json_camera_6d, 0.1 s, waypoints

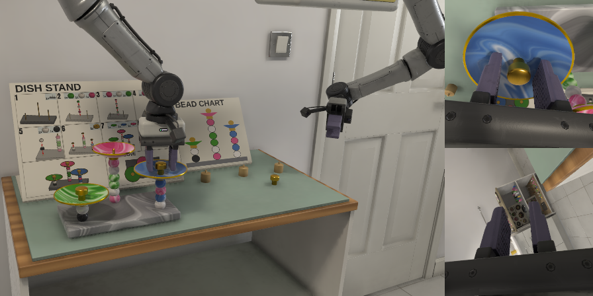R 333 -55 1386, -28 66 -70, 8 74 66, 26. L -138 36 1040, -6 96 29, -96 2 -27, 40. Base. Camera 1304, 5 -96 -29
{"right": {"position": [0.333, -0.055, 1.386], "rotation": [-0.955, -0.133, 0.264, 0.080, 0.744, 0.664], "gripper": 0.026}, "left": {"position": [-0.138, 0.036, 1.040], "rotation": [0.268, 0.292, -0.918, -0.962, 0.024, -0.273], "gripper": 0.040}, "base": [0.000, 0.000, 0.000]}

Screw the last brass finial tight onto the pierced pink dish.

{"right": {"position": [0.333, -0.055, 1.386], "rotation": [-0.956, -0.138, 0.260, 0.074, 0.742, 0.667], "gripper": 0.026}, "left": {"position": [-0.138, 0.035, 1.039], "rotation": [0.651, 0.252, -0.716, -0.757, 0.146, -0.637], "gripper": 0.040}, "base": [0.000, 0.000, 0.001]}
